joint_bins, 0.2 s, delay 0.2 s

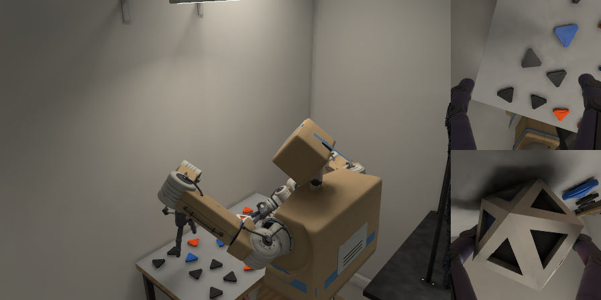R joints 76 50 -107 109 -6 -6 5, 451 -103 54, 42 75 -51, -71 62 33, 93, tips 0 -57 146, 0 53 147. L joints 127 23 -123 92 -71 31 -89, 431 240 170, 0 0 -100, 44 -90 0, 126, tips 0 75 146, 0 -74 147. Torso joints 467. Base. Camera -529 935 1020, 67 -64 -38, -71 -70 -5

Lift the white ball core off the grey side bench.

128 128 128 128 128 128 128 147 128 136 126 128 117 123 128 128 128 128 128 128 128 255 128 128 128 128 128 128 128 128 128 128
